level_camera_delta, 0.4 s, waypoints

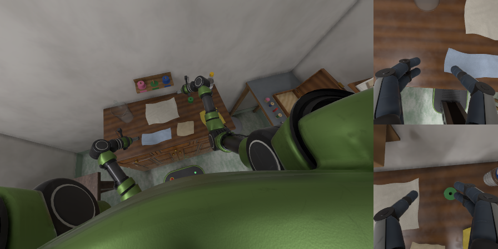R -13 755 620, -16 84 52, 96 1 29, 71, tips 0 -45 145, 12 44 147, -12 44 147. L -368 787 248, -11 91 41, 96 0 27, 60, tips 0 39 145, 12 -38 146, -12 -38 146. Base. Camera 1052, 0 91 42, 100 0 0

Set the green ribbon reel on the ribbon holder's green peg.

R546549512500501500501t500500500i500500500m500500500 L500500500500500500501t500500500i500500500m500500500 B500500500
